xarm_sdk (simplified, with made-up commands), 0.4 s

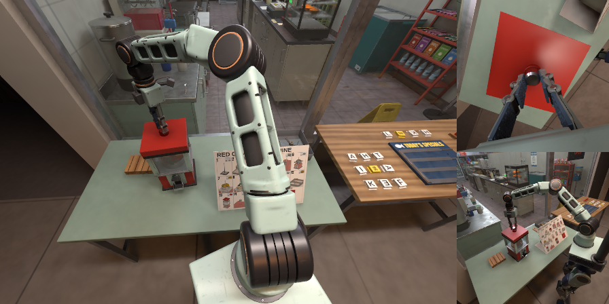R 604 138 357, 0 1 -100, -93 -37 0, 28. Base. Camera -8 104 823, 60 -26 -75, -40 -92 0
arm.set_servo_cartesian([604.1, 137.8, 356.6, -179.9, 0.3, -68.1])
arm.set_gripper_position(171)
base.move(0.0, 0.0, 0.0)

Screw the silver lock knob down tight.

arm.set_servo_cartesian([603.2, 137.1, 356.6, -180.0, -0.2, -123.7])
arm.set_gripper_position(0)
base.move(0.0, -0.2, 0.0)
